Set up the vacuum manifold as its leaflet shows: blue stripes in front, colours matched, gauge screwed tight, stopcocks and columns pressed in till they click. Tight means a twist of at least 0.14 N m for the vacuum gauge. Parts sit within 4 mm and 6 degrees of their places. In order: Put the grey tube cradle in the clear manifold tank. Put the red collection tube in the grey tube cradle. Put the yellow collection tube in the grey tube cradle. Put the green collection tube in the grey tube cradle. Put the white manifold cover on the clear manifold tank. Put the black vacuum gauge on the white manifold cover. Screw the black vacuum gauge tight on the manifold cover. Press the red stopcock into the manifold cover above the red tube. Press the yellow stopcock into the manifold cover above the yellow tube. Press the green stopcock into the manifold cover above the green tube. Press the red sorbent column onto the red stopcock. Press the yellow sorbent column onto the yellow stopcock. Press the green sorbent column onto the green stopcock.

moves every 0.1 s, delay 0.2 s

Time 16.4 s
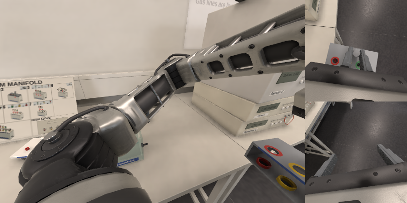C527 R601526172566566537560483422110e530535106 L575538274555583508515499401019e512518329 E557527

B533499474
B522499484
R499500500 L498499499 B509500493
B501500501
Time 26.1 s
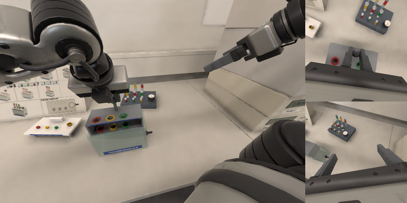C536 R549523333461566564575483564110e618532266 L468548318489584554598500520019e410517258 E465536

hold
L500508500
L500517500
L500524500
L500527499
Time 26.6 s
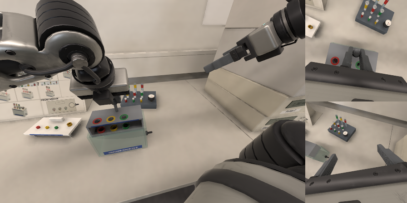C536 R549523333461566564575483564110e617532266 L468550318489584554598500520019e410517258 E465536

L500529499
L500529499499501500500
L500528500
L500527500
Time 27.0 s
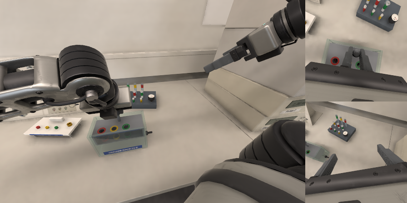C536 R549523333461566564575483564110e618532266 L468562318489584554598500520019e409523259 E465536

L500523499
L500517499
L500508500
L500502500
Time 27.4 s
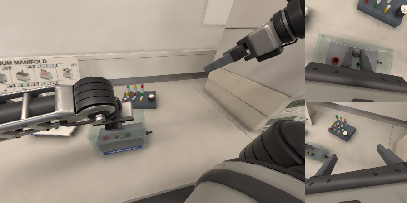C536 R549523333461566564575483564110e618532266 L468573318490584553598500519019e408530259 E465536

hold
hold
L500500500
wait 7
R500500500500500500460 L500500500500500500515
R500500500500500500460 L500500500500500500513
R500500500500500500460
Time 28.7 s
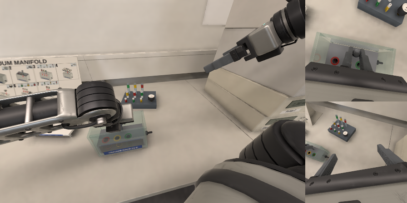C536 R549523333461566564575483564110e617532266 L468574318489584553598500519019e408531259 E465536

R500500500500500500461
hold
hold
L500498499
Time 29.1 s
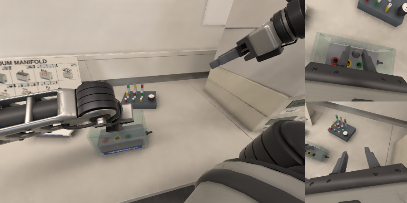C536 R549523333461566564575483564032e617532266 L468574318489584553598500519032e408531259 E465536

L501492494
L501485489
L497479484501500500500
L490475481502500501500
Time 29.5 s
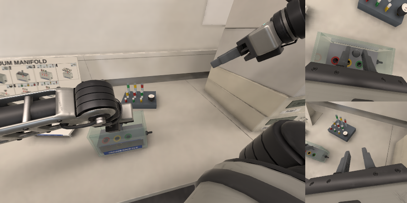C536 R549523333461566564575483564032e618532266 L468573317490584553598500519032e408530259 E465536

L478476477503500501500
R498501501 L467478476505500501500
R492504506499502500500 L462479475505500501500
R484507514497504499500 L461479476505500501500
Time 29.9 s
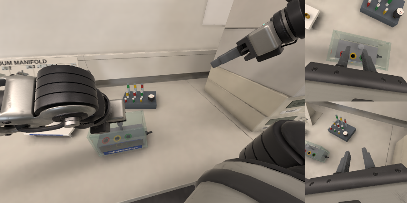C536 R549523333461566564575483564032e617532266 L464563308489582556598500519032e402525253 E465536

R475512523494506498500 L460479476505501501500
R468515528493508498500 L460480476505501501500
R465517530493509498500e476495572 L460482477504500501500
R465516531494509498500e463514583 L461484479
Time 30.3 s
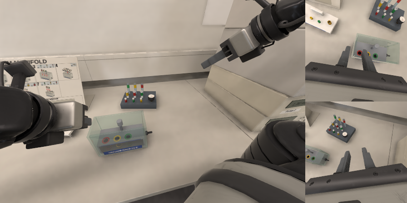C536 R543526339465569563578485560032e616526275 L447553298488577563598500518032e388524236 E465536

R468515529494508499500e453531580 L464486481501500501500
R472514526494507499500 L468487483
R472513525494508499500 L469488482501500500500e494502454
R467514527494509499500e450515540 L465486479502500500500
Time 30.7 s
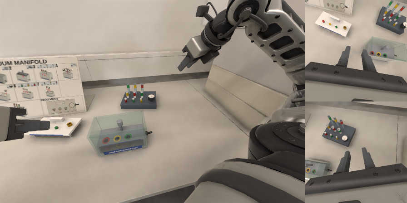C536 R528533352474576559585488552032e602531308 L431546289488574566598500518032e380525213 E465536

R463516530493509499500e456502530 L461486475503500501500
R462517532492509499500e461492523 L461487471505500501500
R463517533492510499500e463488519 L464489469507500501500
R464518533493510499500e464488516 L469491467508500502500
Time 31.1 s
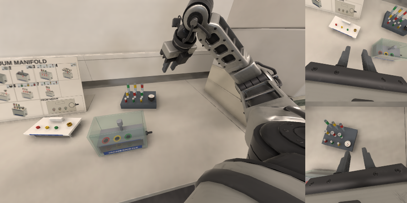C536 R515539364482583553591492542032e581538326 L415540280487572568598500518032e378527191 E465536

R464520533493509500500e461494514 L474493469507501502500
R466522534493509501500 L481495477505501501500
R467524534492510502500 L488496487503500500500
R468525533492510502500 L495499495
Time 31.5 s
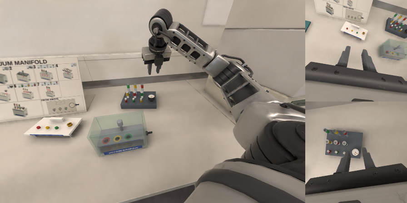C536 R499548378491589545596495529032e564534334 L402537266487564576599500517032e387531163 E465536

R473524529493508501500
R482520521497505501500 L500501500500500500500
R491514513
R498507507
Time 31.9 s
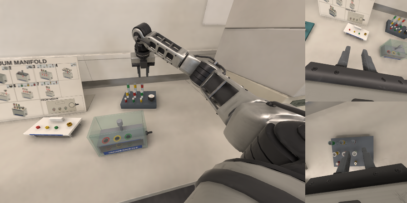C536 R486558391496594534599499515032e544535337 L399535262487562577599500517032e391531156 E465536

hold
R501500501500500500500
hold
hold
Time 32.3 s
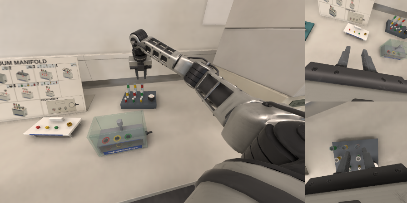C536 R483562394496594534599500513032e541535337 L399536262487562578599500517032e391531156 E465536

R500508503
R500517506
R500522508
R499521508
